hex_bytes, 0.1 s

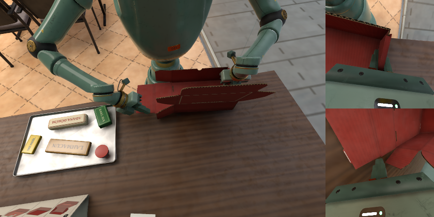R -102 651 367, 67 74 2, 74 -67 2, 0. L 274 654 509, -1 93 36, 100 0 3, 9. Base. Camera 1482, -4 86 50, 100 5 0

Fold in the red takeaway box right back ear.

79A814812800800800FFF800800800800800800FC0800800800
